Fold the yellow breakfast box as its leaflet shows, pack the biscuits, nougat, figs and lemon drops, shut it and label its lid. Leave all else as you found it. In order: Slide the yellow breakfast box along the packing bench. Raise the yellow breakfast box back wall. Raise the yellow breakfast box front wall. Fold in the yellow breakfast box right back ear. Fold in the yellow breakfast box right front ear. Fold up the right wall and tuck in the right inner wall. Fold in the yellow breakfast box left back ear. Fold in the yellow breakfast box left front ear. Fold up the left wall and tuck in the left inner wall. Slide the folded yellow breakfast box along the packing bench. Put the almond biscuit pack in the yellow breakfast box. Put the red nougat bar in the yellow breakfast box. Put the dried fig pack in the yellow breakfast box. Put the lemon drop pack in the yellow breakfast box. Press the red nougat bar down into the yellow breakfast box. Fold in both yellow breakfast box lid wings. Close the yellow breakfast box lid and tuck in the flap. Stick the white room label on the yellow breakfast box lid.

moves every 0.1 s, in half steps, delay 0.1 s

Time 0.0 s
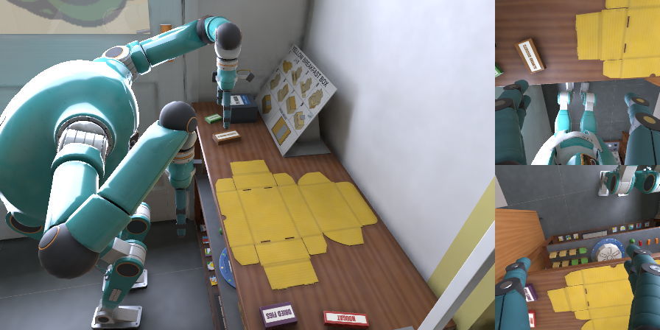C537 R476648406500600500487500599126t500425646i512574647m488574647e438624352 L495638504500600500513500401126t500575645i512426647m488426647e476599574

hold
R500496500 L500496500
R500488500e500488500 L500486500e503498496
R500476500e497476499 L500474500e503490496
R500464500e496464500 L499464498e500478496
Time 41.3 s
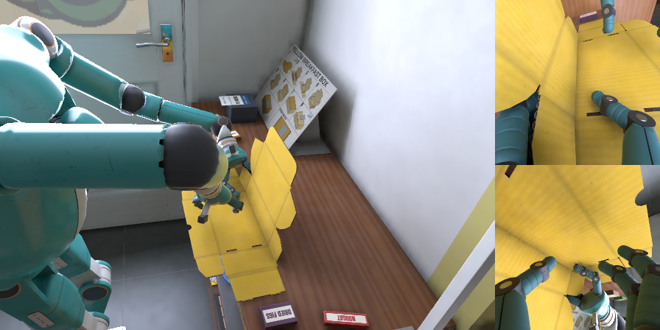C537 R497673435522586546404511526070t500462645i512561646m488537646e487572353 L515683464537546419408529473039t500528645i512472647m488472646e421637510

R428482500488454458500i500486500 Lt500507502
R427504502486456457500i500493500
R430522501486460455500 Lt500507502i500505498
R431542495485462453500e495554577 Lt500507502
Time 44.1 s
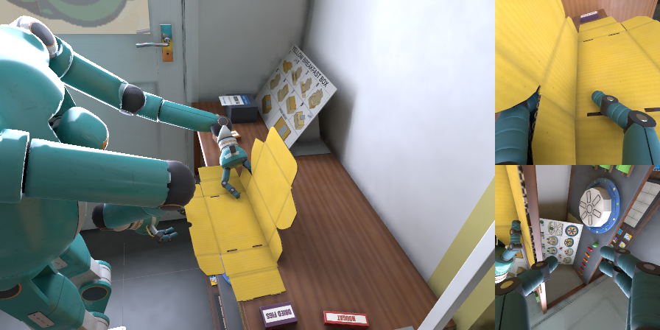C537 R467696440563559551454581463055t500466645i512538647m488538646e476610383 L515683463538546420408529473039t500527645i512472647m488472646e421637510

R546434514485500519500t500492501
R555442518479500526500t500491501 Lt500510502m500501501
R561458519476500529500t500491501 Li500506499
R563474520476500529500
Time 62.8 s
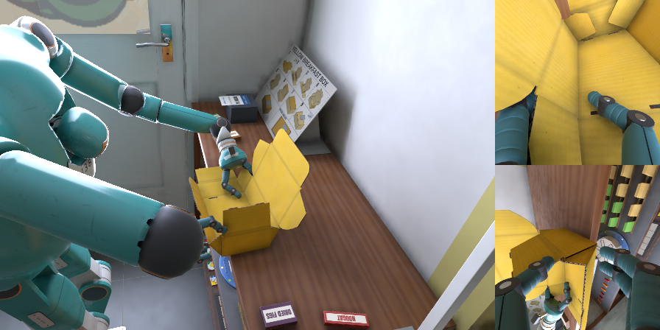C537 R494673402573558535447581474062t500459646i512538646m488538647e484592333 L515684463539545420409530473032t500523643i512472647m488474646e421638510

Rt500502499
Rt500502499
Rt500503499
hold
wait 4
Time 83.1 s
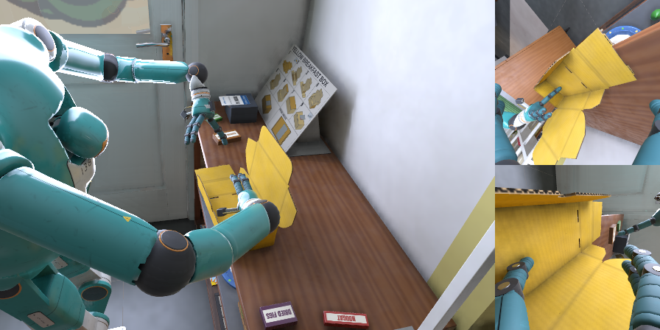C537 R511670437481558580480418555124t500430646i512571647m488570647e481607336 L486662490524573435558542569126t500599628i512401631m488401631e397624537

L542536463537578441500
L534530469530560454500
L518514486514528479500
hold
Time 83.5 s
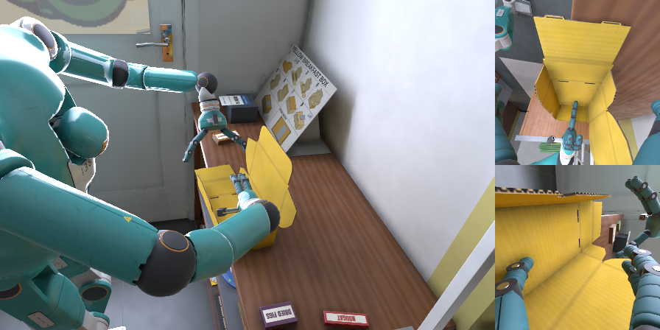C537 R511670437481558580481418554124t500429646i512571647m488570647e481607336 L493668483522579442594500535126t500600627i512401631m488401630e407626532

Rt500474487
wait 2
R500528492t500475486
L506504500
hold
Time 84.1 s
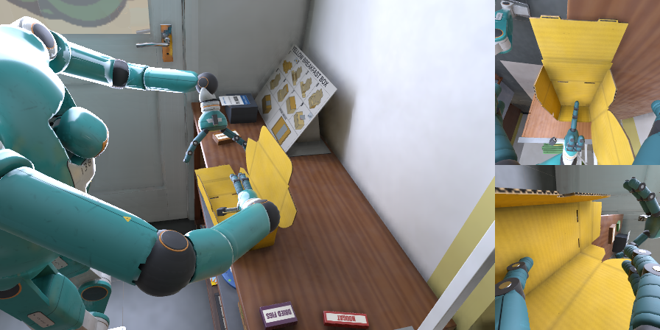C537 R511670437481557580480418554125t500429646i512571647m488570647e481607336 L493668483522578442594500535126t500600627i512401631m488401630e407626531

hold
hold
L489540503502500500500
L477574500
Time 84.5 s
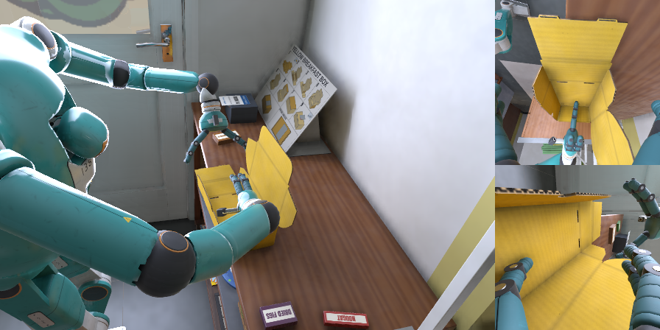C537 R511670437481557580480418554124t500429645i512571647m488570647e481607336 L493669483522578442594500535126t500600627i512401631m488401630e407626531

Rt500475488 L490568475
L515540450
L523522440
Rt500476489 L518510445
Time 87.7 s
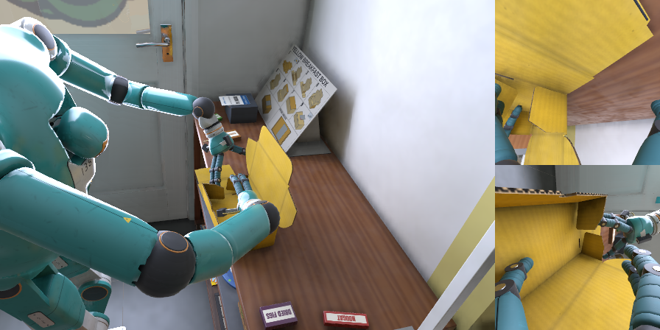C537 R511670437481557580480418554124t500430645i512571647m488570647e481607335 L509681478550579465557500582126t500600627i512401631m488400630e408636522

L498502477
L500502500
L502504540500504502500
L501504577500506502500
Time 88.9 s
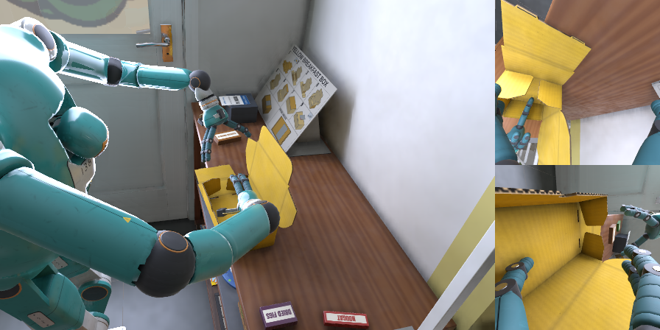C537 R511670437481557580480418554124t500430645i512571647m488570647e481607336 L501668496546579459566500575126t500600627i512401631m488401630e401626534

L497502495502500500500t500496504i500505503m500505503e497506497
L465500475511498499500t500488510i500513508m500513508e470508505
Rt500476488 L434496452520496495500t500488510i500513508m500513508
Rt500476487 L419496443524496494500t500487510i500511508m500512508
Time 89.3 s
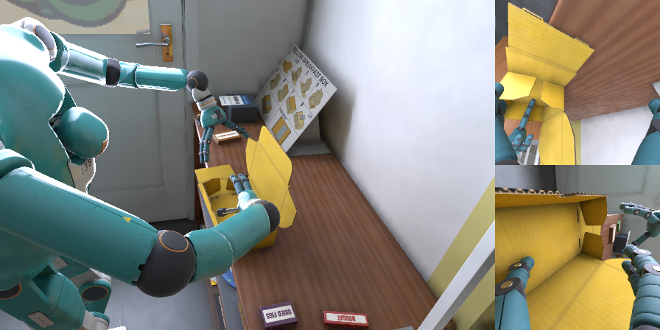C537 R511670437481558580480418554123t500430647i512571647m488570647e481607335 L498668493547580462566497575126t500596631i512406634m488405633e398627534

L418498442524496494500t500488508i500512508m500512508
L418502440524496494500t500487508i500512507m500511507e463522493
Rt500476487 L420504439524496494500t500488506i500513506m500512506e471532483
L423508444527498492500t500490503i500512503m500512503e479536476
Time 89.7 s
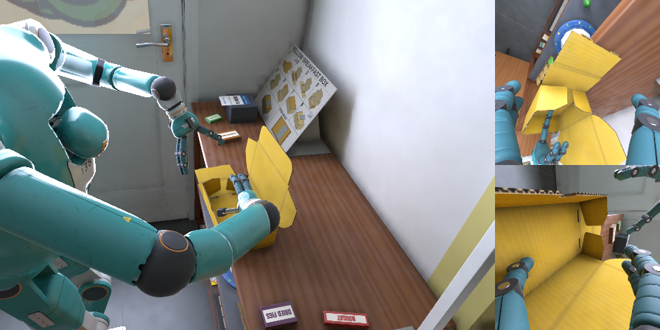C537 R511670437481558580480418554124t500430646i512571647m488570647e481607336 L479667481553583480563479575126t500581642i512420643m488420643e388629536

L429516453531502491500t500492501i500510501m500511502e480538472
Rt500476488 L450538471534508488500i500513500m500512501
L473560491537516483500i500512500m500513500
L487574503539522483500t500495500i500512500m500512500
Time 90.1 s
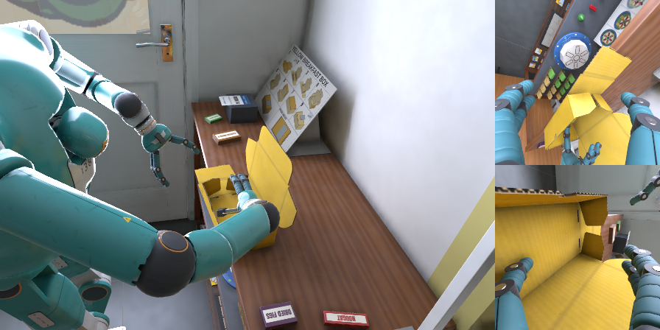C537 R511670437481557580480418554124t500429645i512571647m488570647e481607336 L463671472559580498561457567118t500569646i512435647m488434647e382637530

Rt500476489 L492580508541524484500t500490500i500512500m500511500
L493580511539524483500t500490500i500512500m500512500
L491580512539524483500t500491500i500512500m500512500
L493576511539524483500t500492500i500512500m500512500
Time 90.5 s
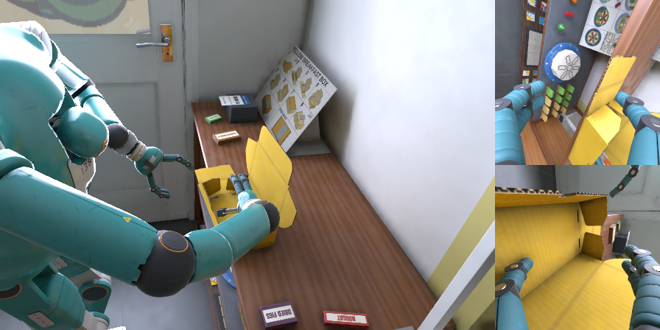C537 R511670437481557580480418554124t500429645i512571647m488570647e481607336 L461688473570570509563432539094t500561646i512450646m488448647e375640527

L494572509537522484500t500491500i500505500m500505500
Rt500477489 L497542505523514491500t500490500i500505500m500505500
L500514502t500490500i500503500m500504500
Lt500490500
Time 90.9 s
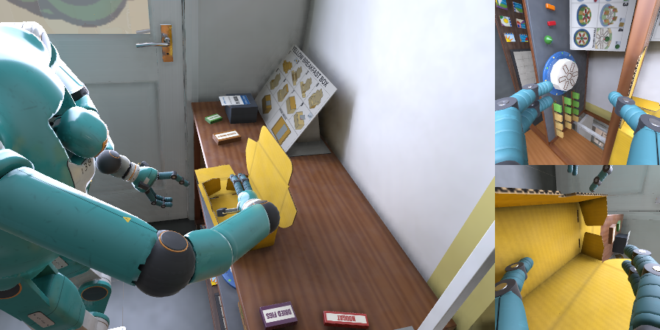C537 R511670437481557580480418554124t500429645i512571647m488570647e481607336 L459702475579559514558419511075t500550646i512459646m488458647e371643524

Lt500500499i500502500
Lt500492499i500509499m500509499
Lt500499500i500501500m500501500
Lt500490499i500505499m500506499
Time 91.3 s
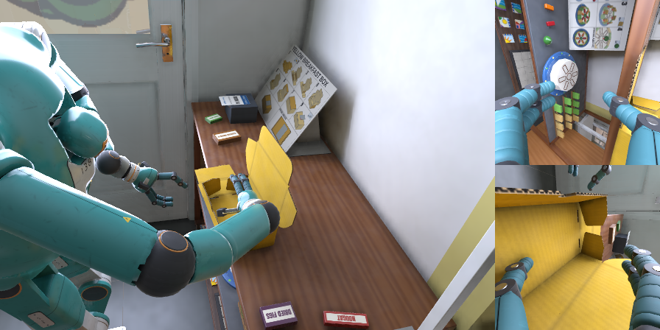C537 R511670437481557580480418554124t500429645i512571647m488570647e481607336 L459701475579559514558419510064t500544645i512463646m488463647e371643524

Rt500477490 L502500500t500499500i500496500m500496500
hold
Li500496501
Rt500477488 L502502500500500500500
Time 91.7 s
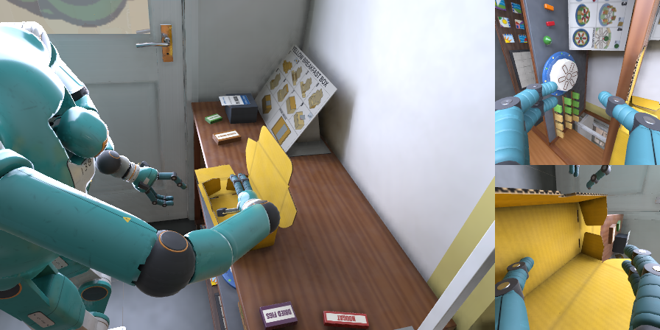C537 R511670437481557580480418554124t500430647i512571647m488570647e481607336 L459701475579559514558419510057t500538645i512464646m488464646e371643524

hold
Rt500476487 L517500506
L542498515
L560496523
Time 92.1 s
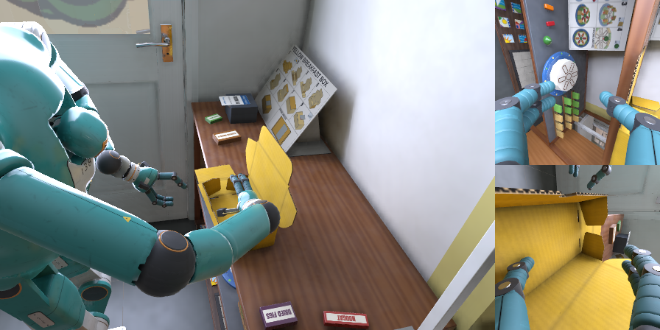C537 R511670437481558580480418554123t500430646i512571647m488570647e481607336 L460701476580559514558419510060t500539645i512462647m488462646e372643524

L564494526
Rt500476488 L549478520500500500500
L527452509
L511434497
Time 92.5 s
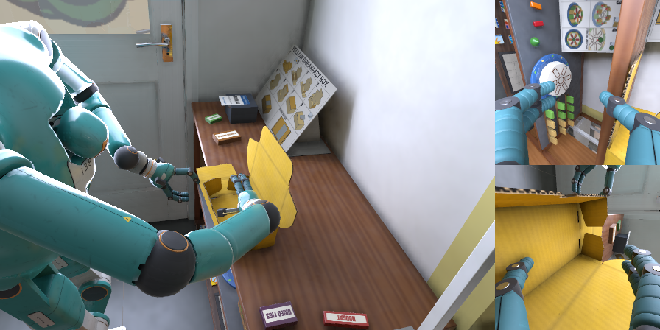C537 R511670437482558580480418554124t500429646i512571647m488570647e481607336 L472699480580559514558419510060t500539645i512462647m488462646e380641526

L508430484
L511434472
L517434463
Rt500477488 L522438452t500505501
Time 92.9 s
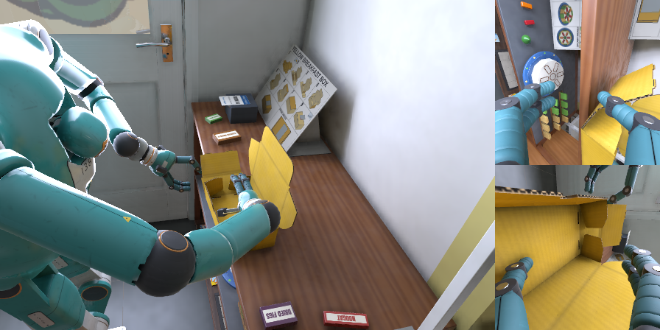C537 R511670437482558580480418554124t500429645i512571647m488570647e481607336 L474685477579559515558419510056t500535645i512462647m488462646e384639529

L523448440t500506501
L520464437
Rt500478489 L513482441t500504501
L511494447t500502500
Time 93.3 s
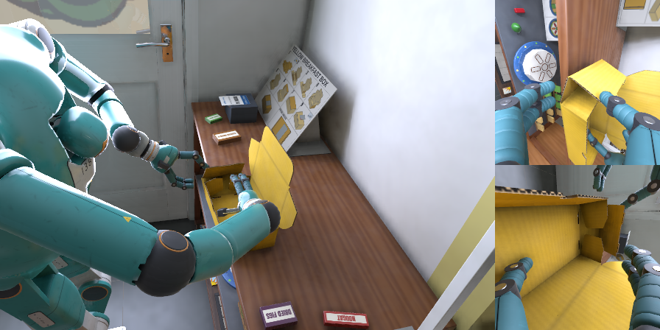C537 R511670437482557580479418554124t500429645i512571647m488570647e481607336 L478673466580559514558419511061t500540646i512462647m488462646e393642522

L514500454
Rt500478490 L513502466500500500500t500498500
Lt500498500
hold
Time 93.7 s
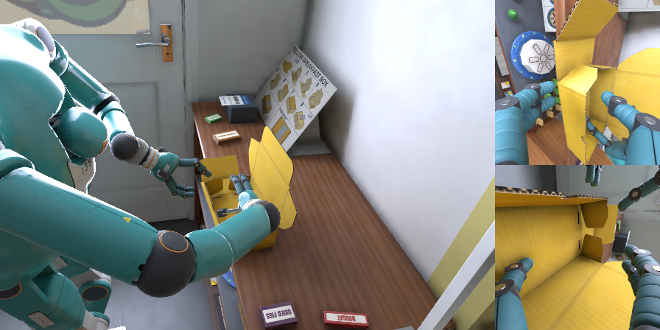C537 R511670437482557580479418554124t500429645i512571647m488570647e481607336 L480672456580559514558419510063t500542646i512462647m488462646e399647514

L502502500
hold
L494482515497502503500
Rt500478491 L480448540492502506500
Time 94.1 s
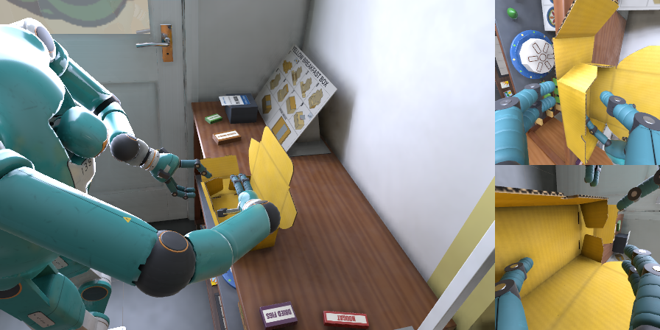C537 R511670437482557580479418554124t500429645i512571647m488570647e481607336 L480672456580559514558419511061t500540646i512462647m488462646e400647514

L487444552482504516500e478462556
L513466547468508529500e479470542
L532480537460512537500e495466538
L543488535459512541500e519454538
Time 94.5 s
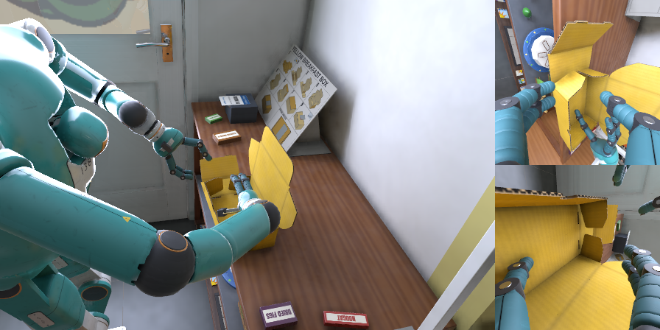C537 R511670437482558580479418554124t500429647i512571647m488570647e481607336 L479662466569572499571432521061t500540646i512462647m488462646e396640524

Rt500478488 L549494535460510546500e544450530
L554500532461508550500e558454515
L557512527468504552500e574464494
L559528519481500553500e590474471
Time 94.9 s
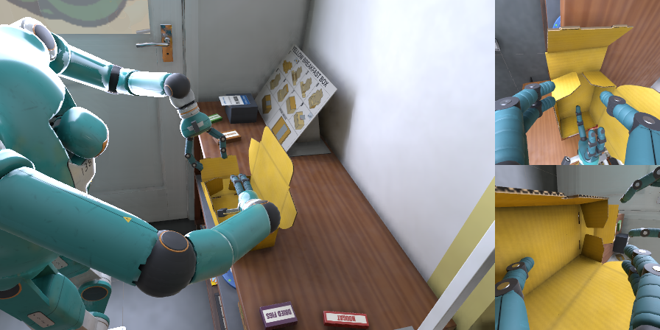C537 R511670437482558580479419554124t500430646i512571647m488570647e481607335 L490662473540587472590469530061t500540646i512462647m488462646e404630530

L553546511487500550500
L534562504494500532500
L516574494499500514500
L511556474
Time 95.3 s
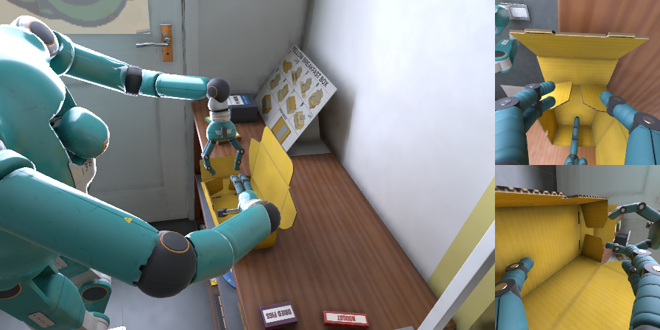C537 R511670437482558580480418554123t500430645i512571647m488570647e481607335 L498673474512593464595500531061t500540646i512462647m488462646e421627522

L516524454
L519506447
L521504448
L524502454t500499500
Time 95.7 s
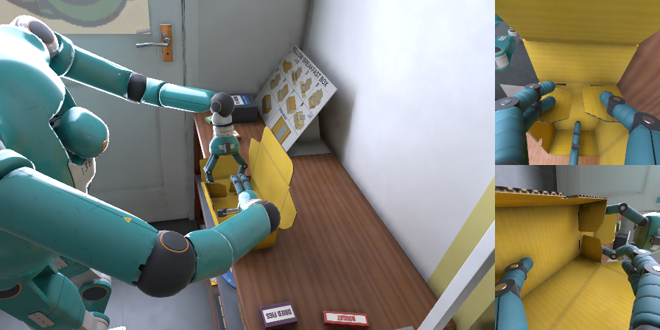C537 R511670437482558580479418554124t500429645i512571647m488570647e481607335 L501678465511593465595500531061t500540646i512462647m488462646e425629515

Rt500478490 L525500459m500500501
L529500468t500499499
L530502481t500500499
L521502491t500501499
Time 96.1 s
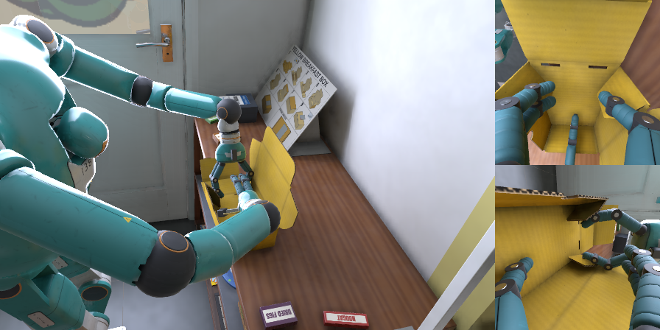C537 R512670437482558580479418554124t500429645i512571647m488570647e481607336 L506677457512593465595500532058t500537646i512462647m488462647e431629509

L509502496
Rt500479491 L491502494t500503500
L477500492t500503500
L469502490
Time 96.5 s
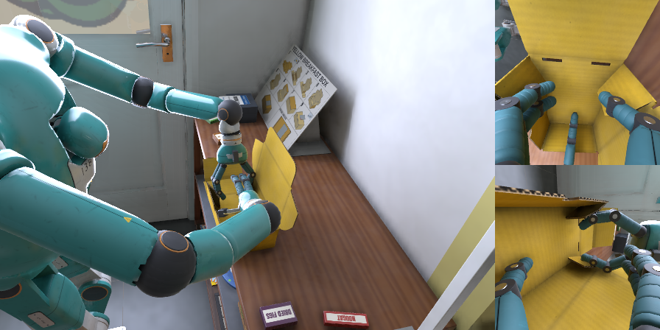C537 R512670437482558580479419554124t500429645i512571647m488570647e481607335 L506677455512593465595500532059t500539645i512462647m488463647e432629508

L469502490
L479504493t500502500m500497499
L491498502
Rt500478489 L499472529t500501501i500497500m500493500
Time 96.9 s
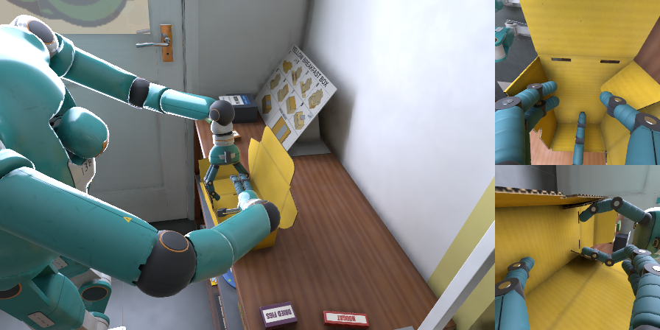C537 R511670437482558580480419554123t500430647i512571647m488570647e481607335 L501677454512593465595500532057t500540645i512465647m488468647e429631510

L503440554i500496500m500491500
L496420565i500498500
Rt500477489 L485420558m500499500
L489450534t500499500i500501500m500501500
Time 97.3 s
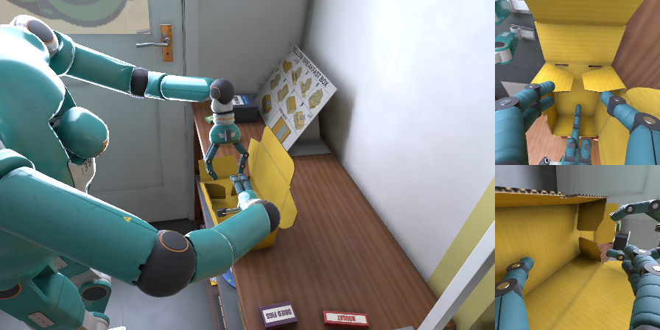C537 R511670437482558580480419554124t500430646i512571647m488570647e481607335 L500663465512593465595500532063t500541646i512461647m488460646e428625517

L498486510m500502500
Rt500478489
hold
Lm500501500
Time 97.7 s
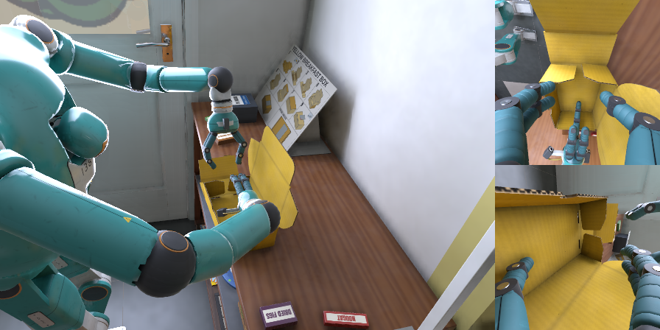C537 R511670437482558580480418554124t500430646i512571647m488570647e481607335 L499659468512593465595500532061t500540646i512462647m488461646e427622520

Rt500477489
Rt500477489
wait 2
L464510497505488487500
L426518492508478475500e410546537
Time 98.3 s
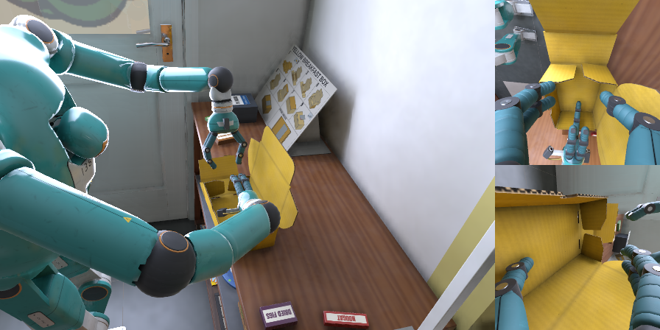C537 R511670437482558580480418554124t500430646i512571647m488570647e481607335 L498659468514593465594498533061t500540646i512462647m488462646e427622520

L406522489510474469500e393552533
L404524486512472468500e391548522
L407530483513472466500e393546508
L411538484515476467500e392550494
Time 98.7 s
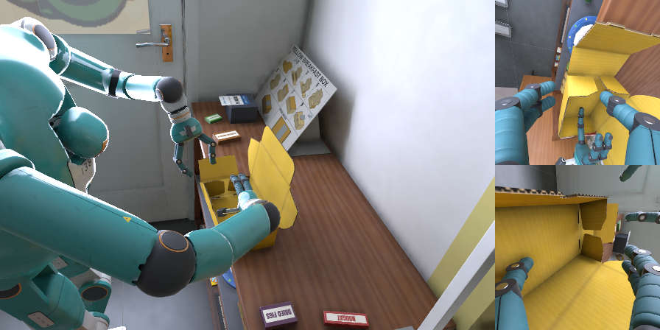C537 R511670437482558580480418554124t500429646i512571647m488570647e481607335 L478664466542589479582473550061t500540646i512462647m488462646e405633527

L432558491525488467500
L463582501535502467500
L485596509543512469500
L497600514546518472500
